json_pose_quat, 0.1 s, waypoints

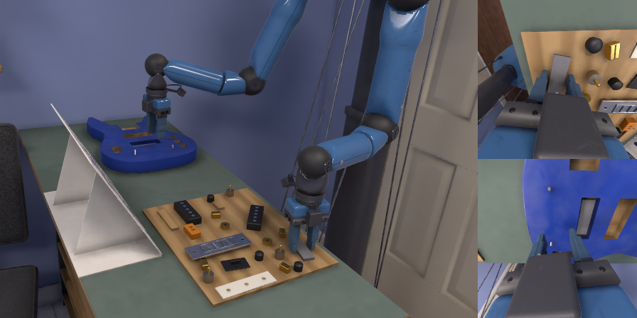R 514 -331 109, 0 0 -100, 19 -98 0, 47. L 390 310 25, 0 0 -100, 98 -21 0, 39. Base. Camera 1054 1020 652, -50 -77 -40, -85 51 7
{"right": {"position": [0.514, -0.331, 0.109], "rotation": [0.000, 0.995, 0.098, 0.001], "gripper": 0.047}, "left": {"position": [0.390, 0.310, 0.025], "rotation": [0.001, -0.778, -0.628, 0.000], "gripper": 0.039}, "base": [0.000, 0.000, 0.000]}

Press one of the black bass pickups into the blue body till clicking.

{"right": {"position": [0.514, -0.332, 0.110], "rotation": [-0.002, 0.995, 0.095, 0.001]}, "left": {"rotation": [0.001, -0.781, -0.625, 0.000]}, "base": [0.000, 0.000, 0.001]}
